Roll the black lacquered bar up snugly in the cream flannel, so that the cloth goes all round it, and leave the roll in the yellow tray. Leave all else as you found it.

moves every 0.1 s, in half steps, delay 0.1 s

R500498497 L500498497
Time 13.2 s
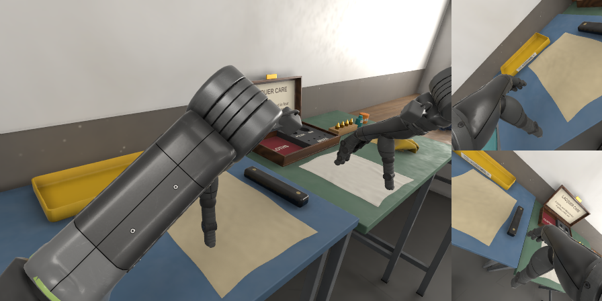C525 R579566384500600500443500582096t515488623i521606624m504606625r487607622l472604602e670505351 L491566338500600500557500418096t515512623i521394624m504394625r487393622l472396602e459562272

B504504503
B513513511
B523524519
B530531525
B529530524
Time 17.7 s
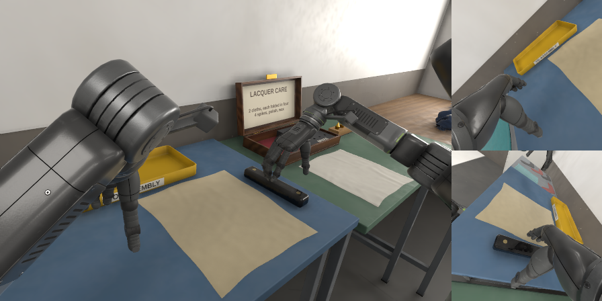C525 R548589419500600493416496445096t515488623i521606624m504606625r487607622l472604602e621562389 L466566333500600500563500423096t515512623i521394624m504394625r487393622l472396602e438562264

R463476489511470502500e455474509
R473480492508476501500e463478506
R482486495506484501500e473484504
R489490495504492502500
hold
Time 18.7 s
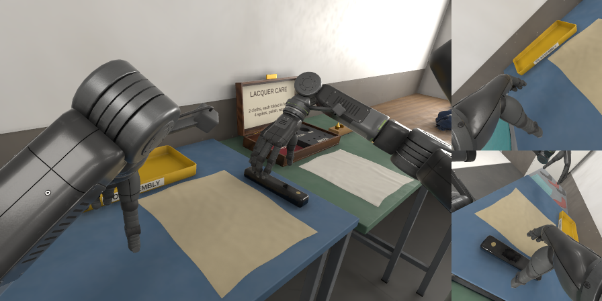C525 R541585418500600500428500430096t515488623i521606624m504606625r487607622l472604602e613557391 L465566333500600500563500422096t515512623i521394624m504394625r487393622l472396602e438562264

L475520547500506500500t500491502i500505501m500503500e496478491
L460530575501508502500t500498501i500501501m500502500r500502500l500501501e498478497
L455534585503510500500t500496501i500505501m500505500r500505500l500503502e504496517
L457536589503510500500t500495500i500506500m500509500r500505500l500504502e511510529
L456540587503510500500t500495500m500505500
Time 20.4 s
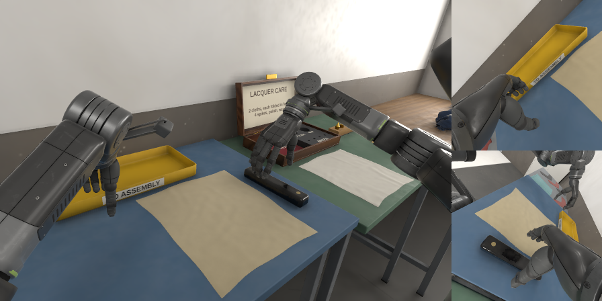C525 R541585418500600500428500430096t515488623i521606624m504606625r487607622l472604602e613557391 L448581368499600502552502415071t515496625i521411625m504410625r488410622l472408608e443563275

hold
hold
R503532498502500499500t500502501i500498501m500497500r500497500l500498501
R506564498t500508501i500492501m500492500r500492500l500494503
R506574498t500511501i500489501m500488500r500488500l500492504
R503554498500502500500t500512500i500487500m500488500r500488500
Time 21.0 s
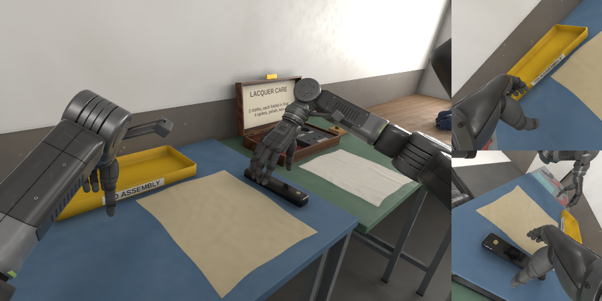C525 R542593418500600500428500430092t515493624i521600626m504601625r488601622l472601604e615561390 L448581368499600502552502415071t515496625i521411625m504410625r488410622l472408608e443563275

R500530497t500512500i500489500m500488500r500488500l500496502
Rt500505500i500498500m500498500r500494500l501494503
Rt501520500i500490501m500494500r500494500l501492503
R500496497t500505500i500496500r500497500l501490502
Rt500508500i500490500m500490500r500492500l500488501
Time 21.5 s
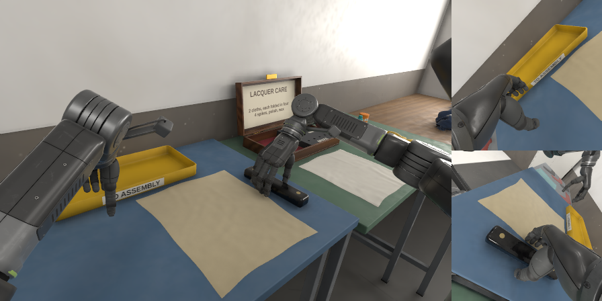C525 R542599418500600500428500431061t516512625i521586626m504589625r488587622l473590609e616563390 L448581368499600502552502415071t515496625i521411625m504410625r488410622l472408608e443563275

Rt499506500i500491499m500488500r500488500l500488500
Rt499510500i500489500m500488500r500488500l500489500
Rt500509500i500490500m500488500r500489500l500496500
Rt501508498i500494499m500497499r500494500l500496500
Rt502521494i500489497m500496498
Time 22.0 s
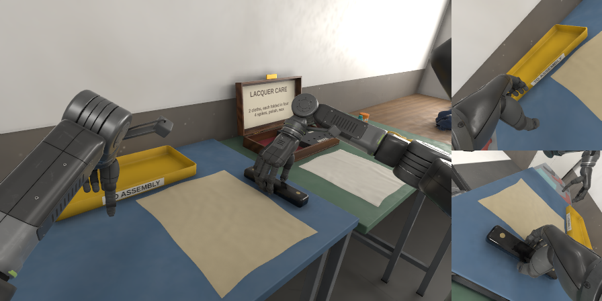C525 R542599418500600500428500431037t515520625i521573626m504573626r488573622l473575609e616563390 L448581368499600502552502415071t515496625i521411625m504410625r488410622l472408608e443563275

Rt504536487i499483495m500494497r500495499
Ri499482495m500493498r500494499
Rt503535487i499478494m500489497r500494498l500497500
Rt502533488l500496500
Rt501531489i500479495m501490498
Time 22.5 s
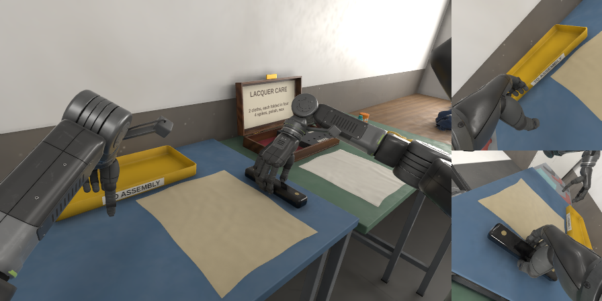C525 R542599418500600500428500431034t517524624i520573625m504572624r487571622l473572609e616563390 L448581368499600502552502415071t515496625i521411625m504410625r488410622l472408608e443563275

Rt500528491i500482496m501492499r501496499
Rt499525493i500485497m501494499r501497500
Rt498521494i500487497m500495499r501498500
Rt498518496i500488498m500496499
R499494496t497514497i501490498m500497499
Rt497513497
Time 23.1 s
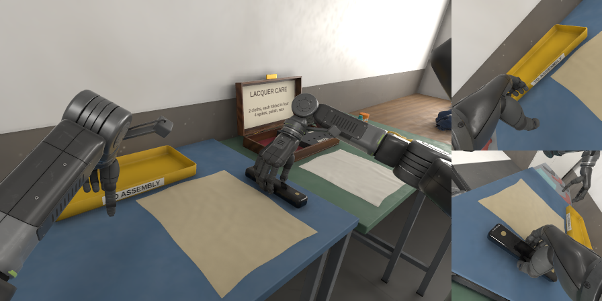C525 R542599418500600500428500431035t516522624i521572625m504572625r488571622l473570609e616563390 L448581368499600502552502415071t515496625i521411625m504410625r488410622l472408608e443563275

R499494496i500492498
Rm500498499
Rt499517496i500492498
Rt499519495i500491498m500497499
R499480496t500521494i500489498m500496499
R499448496t500523494i500487498m500494499
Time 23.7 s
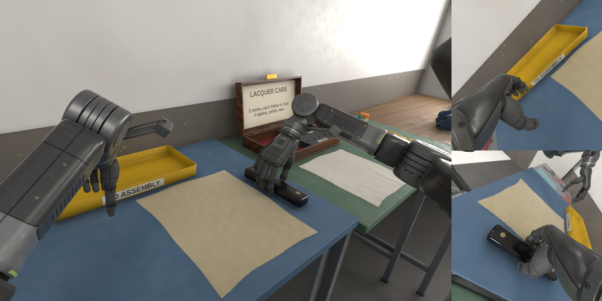C525 R542598418500600500428500431035t515522624i521572625m504572625r488571622l473570609e616563390 L448581368499600502552502415071t515496625i521411625m504410625r488410622l472408608e443563275

R493428490500506500500t500524494i500487497r500497499
R479434481500522500500t500523494e503474500
R468458471500538500500t499521495i499488497m501495499e516482498
R460478467500550500500t499520495i499489498m501496499r500498499
R455490463500558500500t499518496i500490498
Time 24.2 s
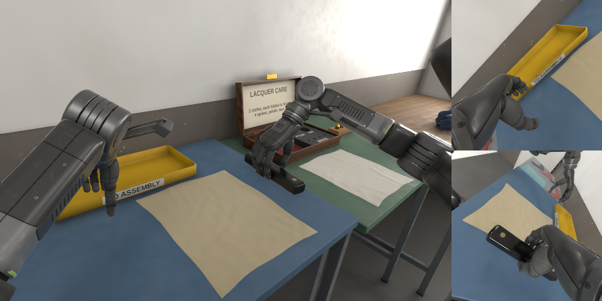C525 R537586414501600500414501449035t515521624i521571625m504571625r488571621l473570609e618558390 L448581368499600502552502415071t515496625i521411625m504410625r488410622l472408608e443563274

R449494462500560500500l500499500
R449496462501560502500t499517496i500491498r500499500
R449496462501558502500m500497499
R448496461501560502500t499516496
R447496464500560500500e481482504
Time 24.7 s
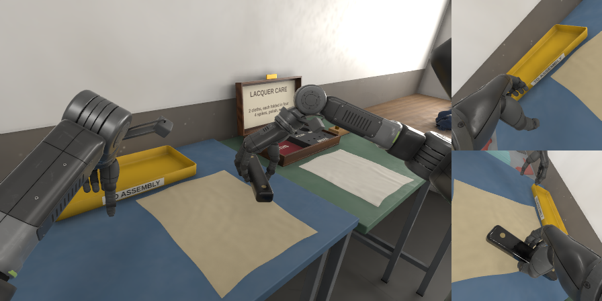C525 R524586405501600500400501498035t514521624i521571626m504572625r488572621l473571609e620557390 L448581368499600502552502415071t515496625i521411625m504410625r488410622l472408608e443563275

R447498464500560500500t500517496e470480506
R449496465501558502500t500518496m500496499e456480507
R447496464501558502500t500519496i500490498e449484507
R449494462498560501500
R452496463498562501500
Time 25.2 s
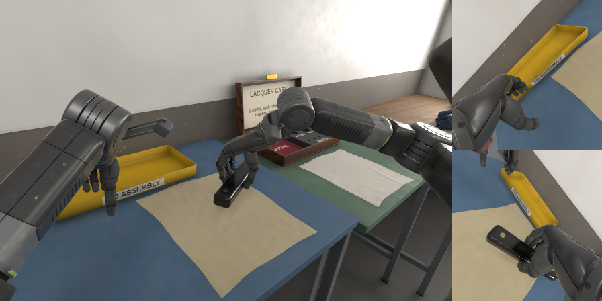C525 R510586395501600499414501551035t514521624i521571626m504572625r488572622l473571609e609552391 L448581368499600502552502415071t515496625i521411625m504410625r488410622l472408608e443563275

R457498467500560500500t500518496
R463514472500550500500
R472540478500532500500
R484550487500514500500t500516496i499491498
R494532495
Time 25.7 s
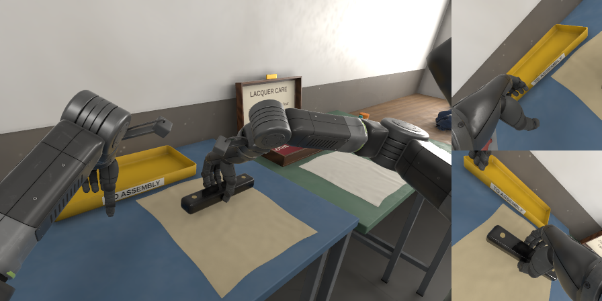C525 R503593390500600499433501574035t514521624i521571626m504572625r488572622l473571609e596553391 L447581368499600502552502415071t515496625i521411625m504410625r488410622l472408608e443563275

R499506498m500497499
Rt501517496
Rt501518496i500490498m500496499
Rt501519496
R501504494
R501512492
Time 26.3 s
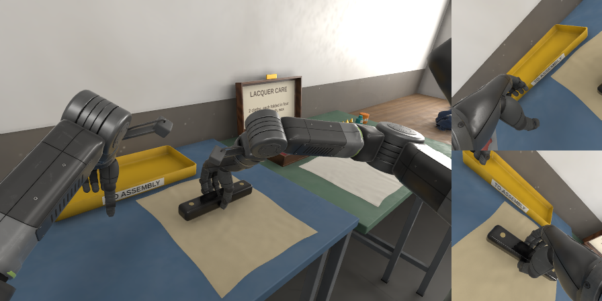C525 R502594390500600499433501574035t515522624i521571626m504572625r488572622l473571609e595554391 L447581368499600502552502415071t515496625i521411625m504410625r488410622l472408608e443563275

R500518490e494504499
R500518490t500514497i500492498m500497499e494504499
R499512491t500505499i500497499m500499499r500499500l500499500e494502499
Rt500499500i500501500m500501500r500501500l500501500
Rt500499500i500501500m500501500l500502500
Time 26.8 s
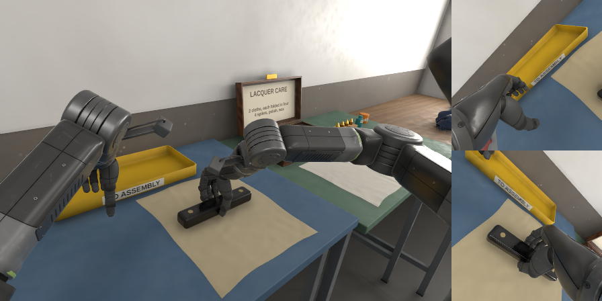C525 R502598388500600499433501574036t515521624i521572625m504572625r488572622l473570609e595555391 L447581368499600502552502415071t515496625i521411625m504410625r488410622l472408608e443563275

Rt500499500i500502500m500502500r500503500l500503500
Rt500498500i500502500m500503500r500503500l500503500
Rt500495500i500505500m500505500r500506500l500506500
Rt500491500i500509500m500509500r500509500l500509500
Rt500493500i500507500m500507500l500508500
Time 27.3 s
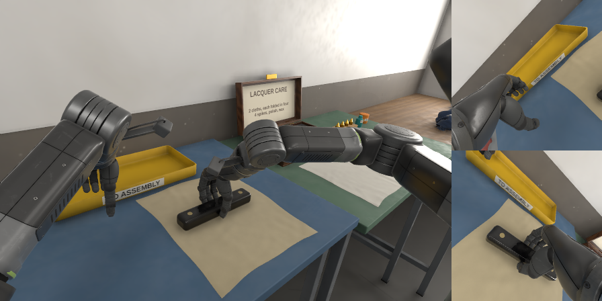C525 R502598388500600499433501574045t515517625i521576626m504577625r488577622l473576610e595555391 L447581368499600502552502415071t515496625i521411625m504410625r488410622l472408608e443563275

Rm500504500l500507500
hold
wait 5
R504498499
hold
hold
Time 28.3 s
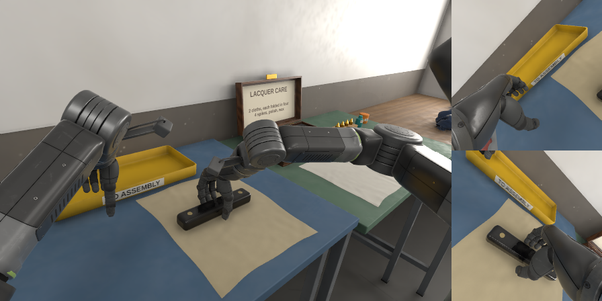C525 R502598388500600499433501574056t515511625i521582626m504582625r488583622l473585610e595555391 L447581368499600502552502415071t515496625i521411625m504410625r488410622l472408608e443563275

hold
R511466512 L510502508
R523438533t500498500i500502500m500502500r500502500l500502500 L521508522
R531442569501496502500t500497500i500503500m500503500r500503500l500503500 L539514546
R535476598501492502500t500498500i500502500m500502500r500502500l500502500 L555520564
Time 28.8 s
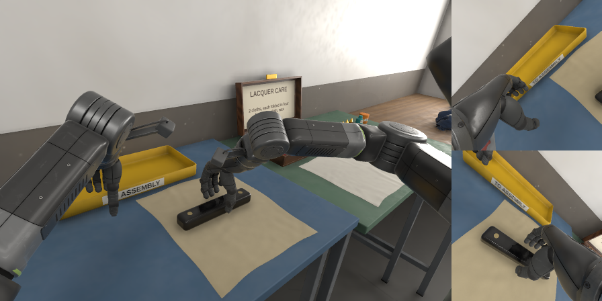C525 R505591393500600500433500574058t515510625i521583626m504583625r488584622l473586610e600552391 L450583371499600502552502415071t515496625i521411625m504410625r488410622l472408608e445564279

R535496620501490502500t500496500i500504500m500504500r500504500l500503499 L564526577e545498571
R530502623501490502500t500497500r500503500 L562528578
R511508610501490502500t500496500i500504500m500504500r500504500l500503499 L558530569
R495514594i500503500l500501500 L555534557
R488510555503496500500e478502501 L535524532
